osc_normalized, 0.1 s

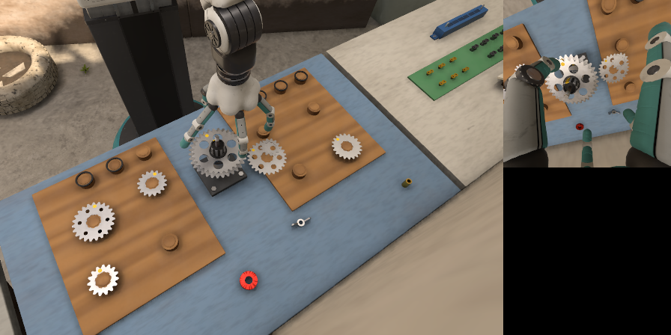R 544 150 197, 0 0 -100, 85 53 0, 135, tips 0 -75 147, 112 -36 130, 44 61 147, -44 61 147, -113 -37 129. Base. Camera 942 21 770, -43 20 -88, 33 94 5

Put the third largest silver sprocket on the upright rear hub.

[0.000, 0.076, -0.001, -0.002, 0.000, -0.162, -0.51, 0.000, 0.010, 0.000, 0.000, 0.000, 0.000, -0.011, -0.016, 0.000, 0.011, -0.015, 0.000, 0.000, 0.000, 0.000, 0.000, 0.000, 0.000]
